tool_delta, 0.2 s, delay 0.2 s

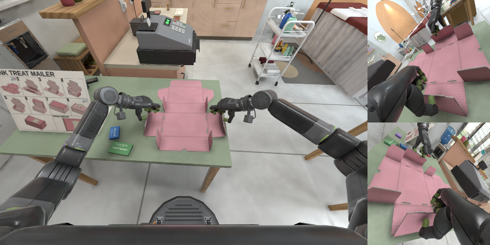R 176 531 429, -13 99 8, -85 -15 51, 26, tips 18 19 106, 16 77 108, 6 44 74, -10 40 66, -21 39 59. L -165 528 438, 14 99 7, -86 16 -48, 26, tips 19 -19 106, 16 -77 107, 6 -44 74, -10 -40 66, -21 -39 60. Base. Head 0 52. Camera 601, 0 80 60, 100 0 0

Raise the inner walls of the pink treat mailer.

R516528515478500500502t498497500i500501500m500500500r500500500l500500501 L518473518522500500503t497504500i500500500m500500499r500500500l500500500 B500500500 E500500
